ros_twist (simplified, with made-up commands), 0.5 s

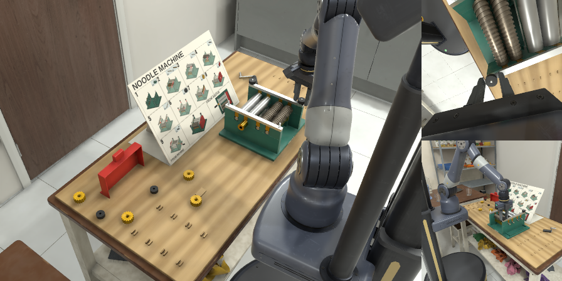R 242 -408 904, 0 0 -100, 97 -23 0, 32. Base. Camera -36 744 1791, 35 -64 -69, -87 -49 1

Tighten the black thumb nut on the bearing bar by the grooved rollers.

twist: {linear: {x: -0.001, y: 0.001, z: -0.001}, angular: {x: -0.01, y: 0.00, z: -0.06}}
gripper: {position: 0.000}
cmd_vel: {linear: {x: 0.000, y: 0.000}, angular: {z: 0.000}}
